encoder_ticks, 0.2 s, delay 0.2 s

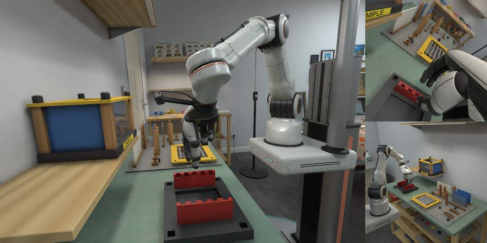R joints -42 31 85 -63 110 101, 533 269 121, 0 -1 -100, 3 -100 1, 35, tips 21 38 176, 34 94 178, 9 95 178, -14 57 94, -30 56 84. Torso joints 505. Base. Camera 599 813 342, -7 -98 -18, -100 8 -5
1571,2401,3017,1334,3296,3202,35,21,38,176,34,94,178,9,95,178,-14,57,94,-30,56,84,505,0,0,2048

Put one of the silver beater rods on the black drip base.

1581,2333,3099,1331,3219,3178,14,21,47,176,34,86,178,9,86,177,-14,57,94,-30,56,84,505,0,0,2048
